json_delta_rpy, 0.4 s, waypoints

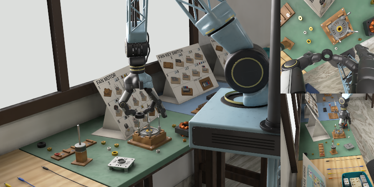R 521 -170 965, 1 0 -100, -79 -61 0, 29, tips 0 -28 158, 30 95 176, 0 25 160, -30 95 176. Base. Camera -184 1257 1524, 42 -86 -29, -90 -42 -6

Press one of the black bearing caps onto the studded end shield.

{"arm": {"position": {"x": 5.9, "y": -71.4, "z": 2.4}, "rotation": {"roll": -0.1, "pitch": 0.1, "yaw": 27.3}, "grip": 0.10, "thumb": {"thumb_x": 0.0, "thumb_y": 7.8, "thumb_z": -3.3}, "index": {"index_x": 0.0, "index_y": 0.4, "index_z": -0.2}, "middle": {"middle_x": 0.0, "middle_y": -11.5, "middle_z": -5.1}, "ring": {"ring_x": 0.0, "ring_y": 0.6, "ring_z": -0.3}}, "base": {"forward": 0.2, "left": 0.0, "turn_left": 0.0}}
